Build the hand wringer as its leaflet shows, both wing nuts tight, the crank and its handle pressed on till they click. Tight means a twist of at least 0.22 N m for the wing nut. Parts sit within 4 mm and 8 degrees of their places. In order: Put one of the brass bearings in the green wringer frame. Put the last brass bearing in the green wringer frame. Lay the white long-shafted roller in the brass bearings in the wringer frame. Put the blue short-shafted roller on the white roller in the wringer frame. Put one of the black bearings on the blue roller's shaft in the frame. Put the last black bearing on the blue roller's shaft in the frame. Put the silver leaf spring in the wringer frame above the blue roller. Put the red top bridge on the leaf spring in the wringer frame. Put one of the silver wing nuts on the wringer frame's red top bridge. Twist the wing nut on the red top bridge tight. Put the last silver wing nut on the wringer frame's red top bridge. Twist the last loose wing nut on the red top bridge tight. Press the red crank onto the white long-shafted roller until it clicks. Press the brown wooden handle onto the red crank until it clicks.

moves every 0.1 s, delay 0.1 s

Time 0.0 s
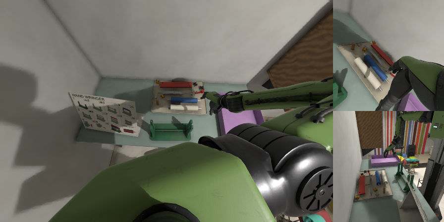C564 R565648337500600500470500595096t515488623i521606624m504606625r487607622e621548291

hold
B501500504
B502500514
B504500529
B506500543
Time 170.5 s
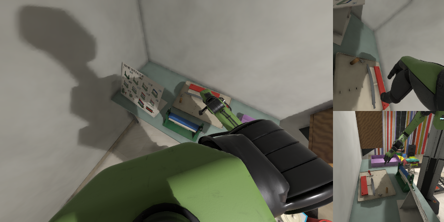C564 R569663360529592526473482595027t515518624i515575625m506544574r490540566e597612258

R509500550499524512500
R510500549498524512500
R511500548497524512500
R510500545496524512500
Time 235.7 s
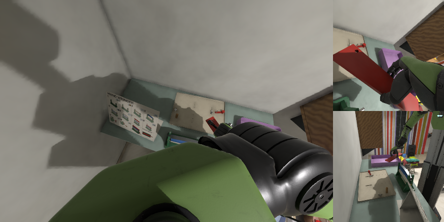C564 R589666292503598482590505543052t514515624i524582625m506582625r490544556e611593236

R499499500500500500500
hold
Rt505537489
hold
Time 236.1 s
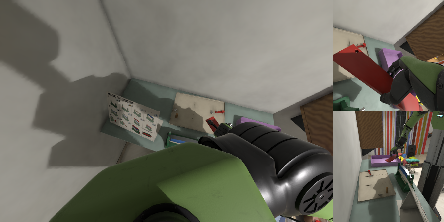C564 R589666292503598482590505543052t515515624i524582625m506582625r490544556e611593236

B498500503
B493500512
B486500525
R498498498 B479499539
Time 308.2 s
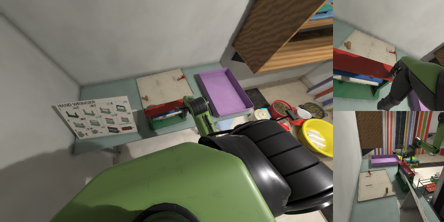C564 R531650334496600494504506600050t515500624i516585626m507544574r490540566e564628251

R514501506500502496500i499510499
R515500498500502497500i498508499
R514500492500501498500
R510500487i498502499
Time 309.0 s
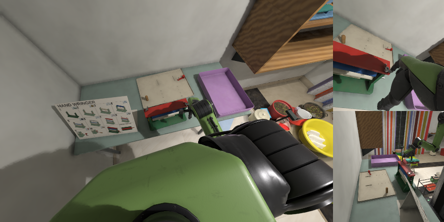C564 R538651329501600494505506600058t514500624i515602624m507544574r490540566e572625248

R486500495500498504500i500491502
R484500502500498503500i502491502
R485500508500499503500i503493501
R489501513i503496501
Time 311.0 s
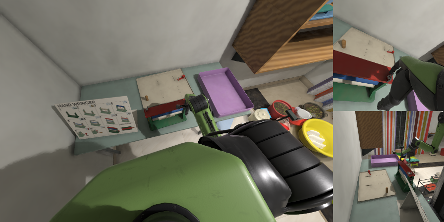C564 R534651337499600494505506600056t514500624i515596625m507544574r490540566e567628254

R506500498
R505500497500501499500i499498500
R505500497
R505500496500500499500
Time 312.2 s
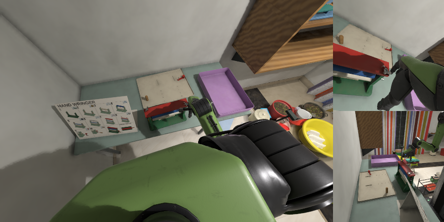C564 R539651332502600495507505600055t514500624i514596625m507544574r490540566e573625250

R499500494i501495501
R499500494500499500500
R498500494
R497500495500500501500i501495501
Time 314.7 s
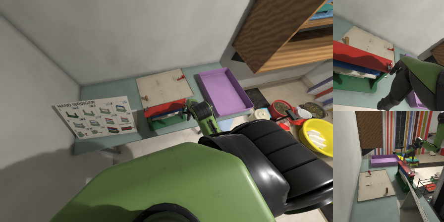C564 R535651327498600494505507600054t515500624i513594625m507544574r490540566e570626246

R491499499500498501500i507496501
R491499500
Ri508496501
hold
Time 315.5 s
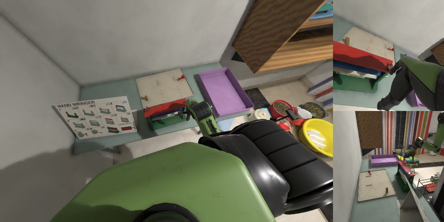C564 R535651327497600493506507600054t515500624i514594625m507544574r490540566e569626246

R501497499501499499500
R500492499501499499500
R499487500501499499500i502498501
R498484501501500499500i500501500
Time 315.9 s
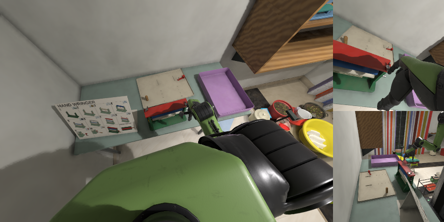C564 R538649327500600494506506600053t515500624i521591626m507544574r490540566e573625246

R499485500i500502500
R500491500i496503499
Ri494503499
R500499500500500500500
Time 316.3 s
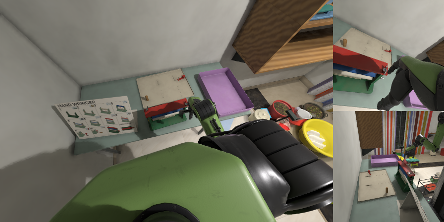C564 R538644327501600495506505600054t515500624i520592626m507544574r490540566e573625248

hold
hold
B503500506
R499500500 B508500518
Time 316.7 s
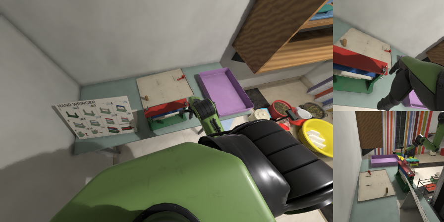C564 R538644327501600495506505600055t515500624i515594625m507544574r490540566e573625249

B514500532
R498501503 B520501544
B525501554
B528502561
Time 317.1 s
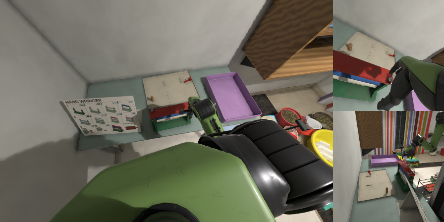C564 R537643327500600495506505600055t515500624i515594625m507544574r490540566e572625249

B531502568
B533502572
R498500500 B534502574
B534502575
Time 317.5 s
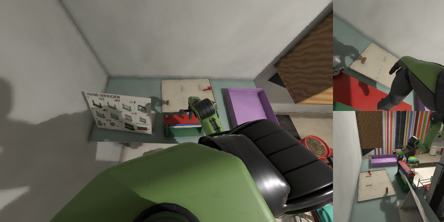C564 R537644327500600495506505600055t515500624i515594625m507544574r490540566e572625249

B533502572
B531502568
B528502561
R500499499 B524502551
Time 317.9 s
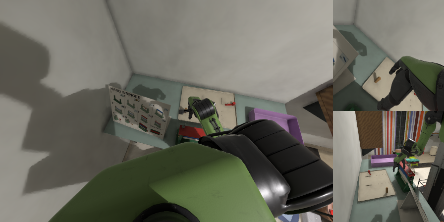C564 R537644327500600495506505600055t515500624i515594625m507544574r490540566e572625248

B519501540
B513501528
B507501516
R501499497
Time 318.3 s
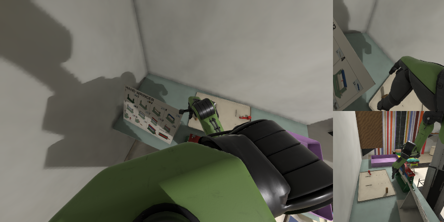C564 R537644327501600495506505600055t515500624i515594625m507544574r490540566e573625248

hold
R501500499
hold
hold
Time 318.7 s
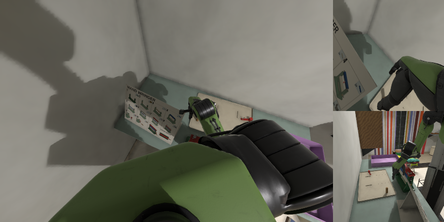C564 R537643327501600495506505600055t515500624i515594625m507544574r490540566e573625249

hold
hold
R518500502501498493500t501502500i500498500
R536500504501497486500t501503500i500497500
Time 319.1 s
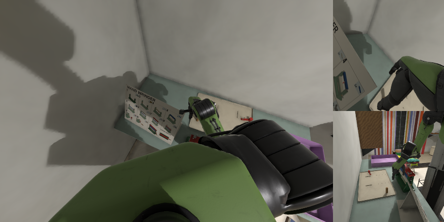C564 R538644327501600495506505600055t515500624i515594625m507544574r490540566e573625249

R546500506500497483500t500509501i500491501m500500498r500500498
R550501506499497482500t500503500i500497500m499500500r500501500
R550500506498497481500t500499500i500501500r500500501
R550500506498498481500
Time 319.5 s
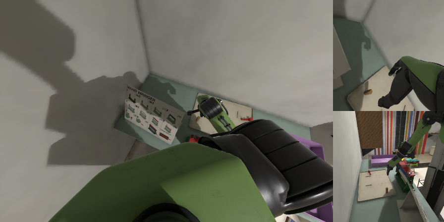C564 R557644329524597496502503600045t515506625i515588626m506544573r490540565e592615253

R550500507497499482500m500500501
R550500508496500482500
R551500508496502483500
R551500507496503484500
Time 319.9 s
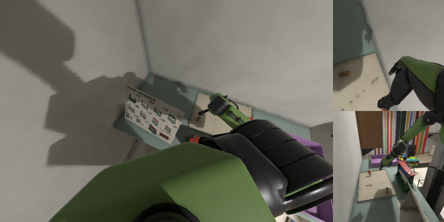C564 R580644332550586492502508600050t515503625i515591626m506544574r490540566e608601259

R550500507496504485500
R551500507497506486500
R552500507497508487500
R552499508498510488500
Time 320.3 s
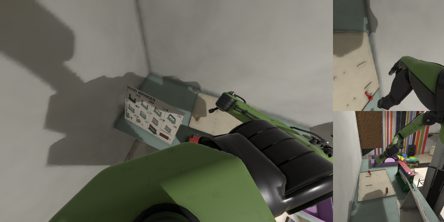C564 R603644335568572484511512599050t515503625i515591626m506544574r490540566e615590264

R551499508500513490500
R552499508501515491500
R553499508502517492500
R553499508503519494500
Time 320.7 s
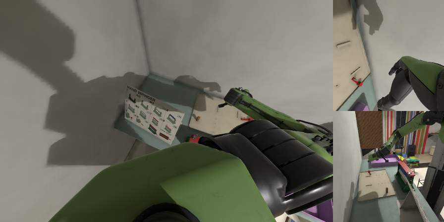C564 R626644339574560469531510594050t515503625i515591626m506544574r490540566e617586269

R551499508505522496500
R549498507507524498500
R544498506508525500500
R538498505508525502500
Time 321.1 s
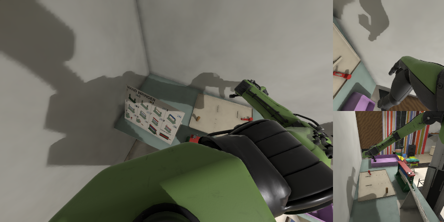C564 R649643342563559450561502579050t515503625i515591626m506544574r490540566e613590277

R531498505508524504500
R524498503508522505500
R513500501505513504500
R503500501502504501500
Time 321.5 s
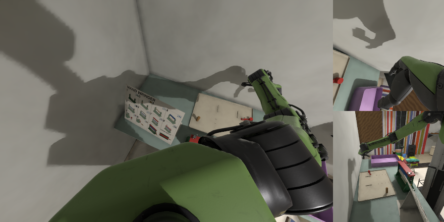C564 R663643343538568438586498551050t515503625i515591626m506544574r490540566e606591290

hold
hold
hold
R499504501e500504500
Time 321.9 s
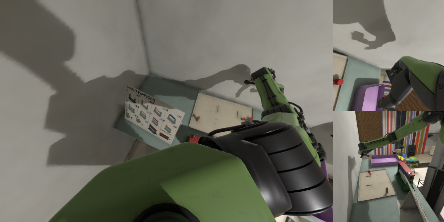C564 R664643343535570438588499548050t515503625i515591626m506544574r490540566e606591292

R500509500e500509500
R500515500e500515501
R500520500e499520501
R499526500e499523501
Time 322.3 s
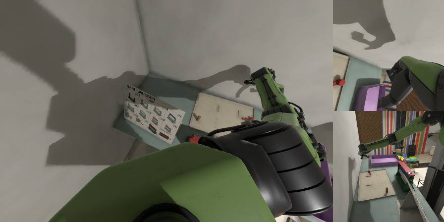C564 R664643343536570438588498548050t515503625i515591626m506544574r490540566e606591292

R499528501e498524500
R500526501e499523501
R500522500e500521501
R500522500e500522500
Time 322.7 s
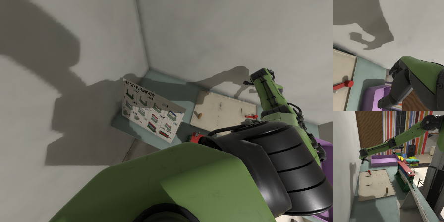C564 R663644343535570438588499548050t515503625i515591626m506544574r490540566e605591292

R500523501e499522501
R500522501e499522501
R499521501e500522500
R499522500e500522500
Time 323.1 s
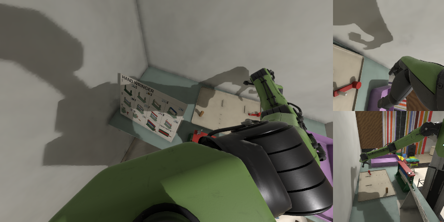C564 R664644343535570438588499548050t515503625i515591626m506544574r490540566e605591292

R500522500e500522500
R500522501e499522501
R500519501e500521501
R500515501e501518501
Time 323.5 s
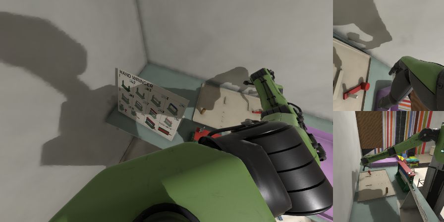C564 R663644343535570438588499548050t515503625i515591626m506544574r490540566e606591292

R500508500
hold
hold
hold
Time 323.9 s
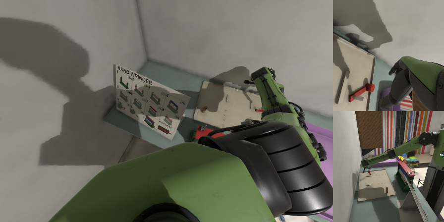C564 R664643343536570438588498548050t515503625i515591626m506544574r490540566e606591292

hold
hold
R502510496500500501500t500506500i500494500
R503519492t500510500i500490500
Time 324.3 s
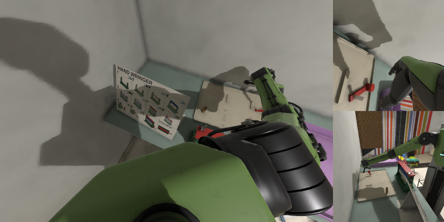C564 R664643343536570438588498548050t515503625i515591626m506544574r490540566e606591292

R503521491501500501500t500510500i500490500
R504519492t500509500i500491500
R504517493501499501500t500501500i500498500r500500499
R503515494t500507499i501492499m500500498r500500498
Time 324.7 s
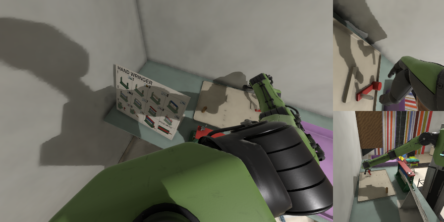C564 R665651340534571438588499548033t515514625i515579626m506544574r490540566e605593290

R502513495t500502500i500498500m500499500r500501500
R502511496501500501500t500503499i500494499r500500501
R502508497t499500500i499502500m500500501
R501505498
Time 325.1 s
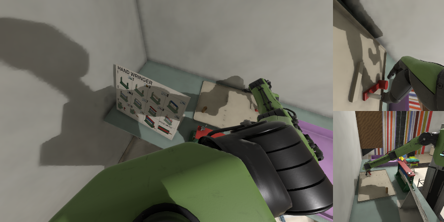C564 R667657337534572439587500549026t515518624i516574625m506543574r490541566e604595290

Rt500499500
hold
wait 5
Rt500505500i500495500
hold
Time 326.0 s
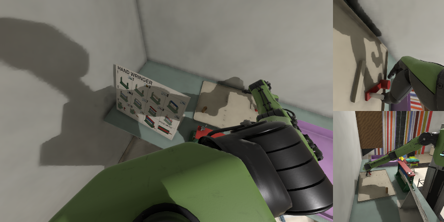C564 R667659337534572439587500549028t515517624i515576625m506544574r490540566e604595290

Rt500505500i500495500
Rt500504500i500495500
Rt500504500i500495500
Ri500495500
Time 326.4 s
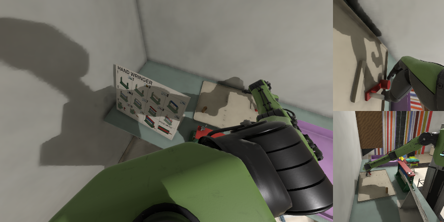C564 R667659337534572439587500549019t515523624i515571626m506543574r490540566e604595290

Rt500504500i500495500
Rt500504500i500495500
Rt499504500i500494500
Rt500504500i500498500
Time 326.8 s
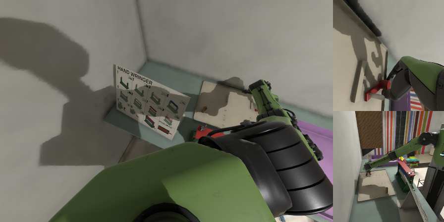C564 R667659337534572439587500549012t515527624i515565626m506543574r490540566e604595290

Rt500507498i501492497r500500499
Rt502520493i503479492m500500497r500500497
Rt504532487i506468485
Rt504534485i507467483m500500497r500500497
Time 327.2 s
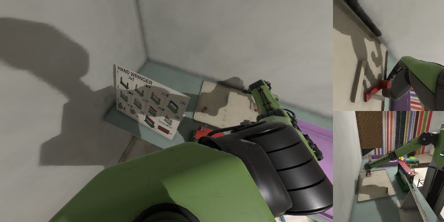C564 R667659337534572439587500549009t515529624i515562625m506544574r490540565e604595290

Rt504534485i507466483m500500497r500500497
Rm500500497r500500497
Rm500500497r500500497
Rm500500497r500501497
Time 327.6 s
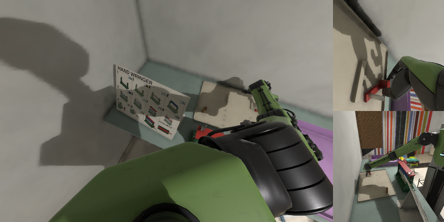C564 R667659337534572439587500549008t516530624i515562625m506544569r490540561e604595290

hold
R500497500m500500497r500501498
R500492500e500493500
R500484500m500500497r500501498e500484500
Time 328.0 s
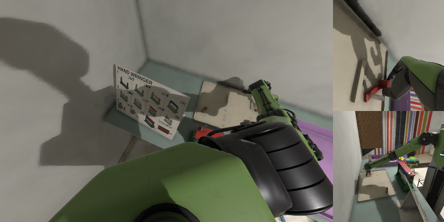C564 R667658337534572439587500549008t516530624i515562625m506544566r490541558e604595290

R499477500e501479499
R499472499e502477499
R500472499e502477499
R500476500e500478500
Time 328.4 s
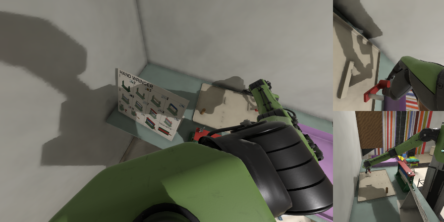C564 R667657337534571439587500549008t516530624i515562625m506544563r490542556e604595289

R499478500e500479500
R499478499e500479500
R499480499e500479500
R500486499e499483500
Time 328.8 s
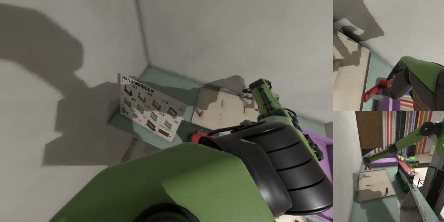C564 R667657337534571439587500549008t516530624i515562625m506544563r490542556e604595289

hold
hold
hold
hold
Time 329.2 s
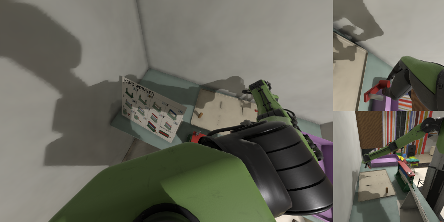C564 R667659337534572439587500549008t516530624i515562625m506544563r490542556e604595290

hold
B499500498
B493500490
B481500476
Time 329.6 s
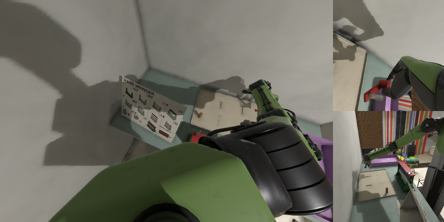C564 R667658337534572439587500549008t516530624i515562625m506544563r490542556e604595289

B469501464
R502499495 B459501457
R501499496 B453501449
B450501444
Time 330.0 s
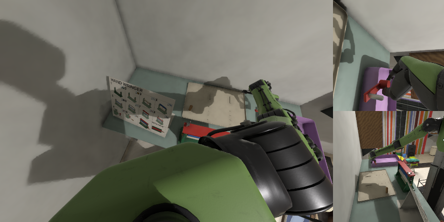C564 R667658336534572439587500549008t516530624i515562625m506544563r490542556e603595289

R499499500 B451501441
B455501445
B462500452
B472500465
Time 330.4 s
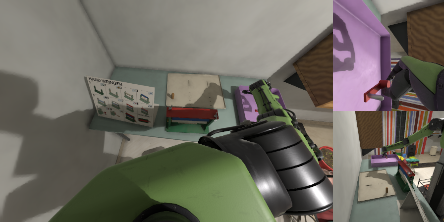C564 R667659337534572439587500549008t516530624i515562625m506544563r490542556e603595290

R497499503 B484499480
hold
R496499504
hold
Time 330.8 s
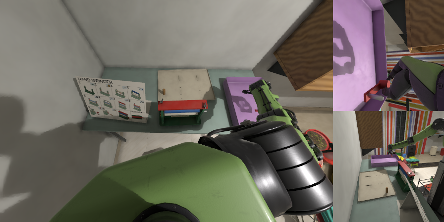C564 R667658337534572440587500549008t516530624i515562625m506544563r490542556e603595291

hold
R501499498
hold
hold
